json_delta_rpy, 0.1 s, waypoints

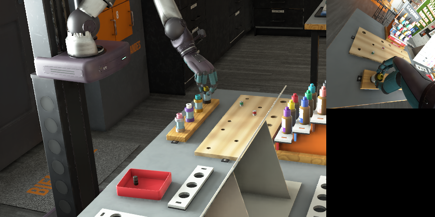R 491 80 64, -1 1 -100, 96 -29 -1, 20, tips 14 29 124, 24 64 125, 6 64 125, -10 43 55, -22 42 51. Base. Camera 1266 -1505 733, -48 79 -38, 87 49 -8

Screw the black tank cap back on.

{"arm": {"position": {"x": 0.0, "y": 1.0, "z": 1.2}, "rotation": {"roll": -0.4, "pitch": -0.9, "yaw": -30.5}, "grip": 0.07, "thumb": {"thumb_x": 4.6, "thumb_y": 20.6, "thumb_z": -6.8}, "index": {"index_x": -1.8, "index_y": -9.1, "index_z": -2.7}, "middle": {"middle_x": -0.2, "middle_y": -8.4, "middle_z": -3.0}, "ring": {"ring_x": -0.1, "ring_y": 0.3, "ring_z": -0.2}, "little": {"little_x": 0.7, "little_y": -0.9, "little_z": 0.7}}, "base": {"forward": -0.2, "left": -0.1, "turn_left": 0.0}}
